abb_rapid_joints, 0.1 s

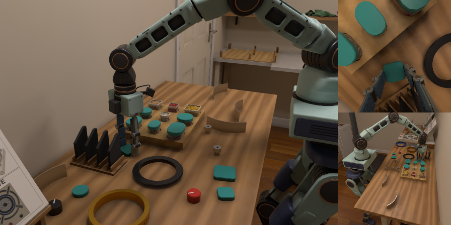R joints -43 56 -23 72 23 56 129, 563 306 23, 0 0 -100, -92 39 0, 50. Torso joints 406. Base. Camera 149 1008 496, 33 -85 -41, -93 -37 0
MoveAbsJ [-43.0,56.5,-23.0,72.2,23.2,55.9,129.4], vmax, fine, tool0;
g_MoveTo 50.0;
Set_torso [405.5];
Set_base [0.0,0.0,0.0];

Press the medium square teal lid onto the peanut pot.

g_MoveTo 40.2;
Set_base [-0.1,0.0,0.0];
